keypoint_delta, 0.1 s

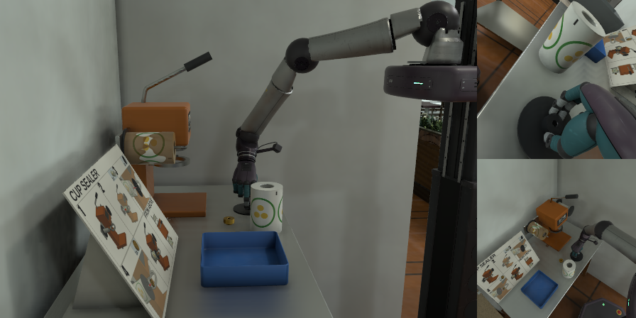R 38 455 1340, 0 100 0, -7 0 -100, 26, tips 15 25 124, 23 66 125, 6 66 124, -10 43 56, -22 42 51. Base. Camera 476, 0 22 97, 100 0 0

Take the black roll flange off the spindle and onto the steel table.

R500500500498501486500501516t502521494i499489497m500490496r500500500l500500500 B500500500
